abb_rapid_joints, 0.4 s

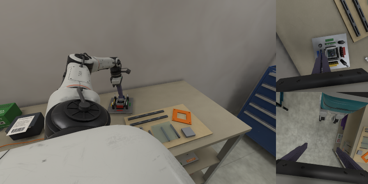R joints 125 30 -89 100 -56 102 -106, 371 -104 1206, 0 0 -100, 0 100 0, 128. L joints 67 96 -92 46 -65 73 -75, 226 782 901, 10 -4 -99, -36 -93 0, 4. Torso joints 404. Base. Head 70 33. Camera 100 83 1393, 29 79 -54, 94 -34 0
T_ROB_R: MoveAbsJ [125.4,30.2,-88.9,100.4,-55.9,102.1,-105.7], vmax, fine, tool0;
T_ROB_R: g_MoveTo 128.0;
T_ROB_L: MoveAbsJ [67.4,96.0,-91.7,46.4,-65.1,73.0,-74.8], vmax, fine, tool0;
T_ROB_L: g_MoveTo 3.7;
Set_torso [403.8];
Set_base [0.0,0.0,0.0];
Set_head [69.9,32.9];

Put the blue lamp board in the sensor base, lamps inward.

T_ROB_L: MoveAbsJ [67.0,96.2,-92.3,46.4,-64.5,72.3,-75.1], vmax, fine, tool0;
T_ROB_L: g_MoveTo 0.4;
